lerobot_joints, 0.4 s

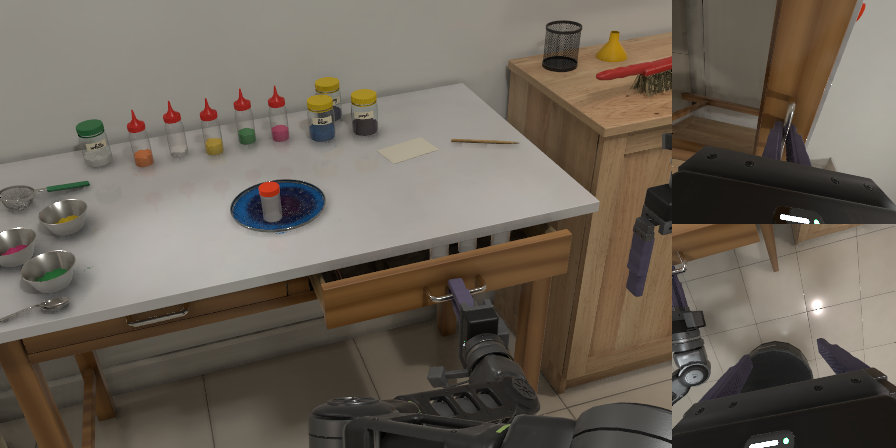R joints -8 23 -3 114 -26 48 24, 469 -177 817, 0 0 -100, 0 -100 0, 110. L joints 44 103 42 91 -46 -64 32, 685 53 690, 99 -13 0, 0 0 100, 10. Torso joints 474. Camera -172 448 1453, 81 -19 -55, -27 -96 -7
{"right_j1.pos": -8.1, "right_j2.pos": 23.4, "right_j3.pos": -2.8, "right_j4.pos": 113.9, "right_j5.pos": -25.8, "right_j6.pos": 47.8, "right_j7.pos": 23.9, "right_grip.pos": 100, "left_j1.pos": 44.1, "left_j2.pos": 103.1, "left_j3.pos": 41.8, "left_j4.pos": 90.7, "left_j5.pos": -46.0, "left_j6.pos": -63.8, "left_j7.pos": 31.7, "left_grip.pos": 9, "t1.pos": 474.0}

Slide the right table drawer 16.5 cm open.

{"right_j1.pos": -8.1, "right_j2.pos": 23.4, "right_j3.pos": -2.8, "right_j4.pos": 113.9, "right_j5.pos": -25.9, "right_j6.pos": 47.8, "right_j7.pos": 23.9, "right_grip.pos": 100, "left_j1.pos": 46.1, "left_j2.pos": 102.7, "left_j3.pos": 40.1, "left_j4.pos": 95.0, "left_j5.pos": -46.8, "left_j6.pos": -66.5, "left_j7.pos": 30.4, "left_grip.pos": 0, "t1.pos": 474.0}
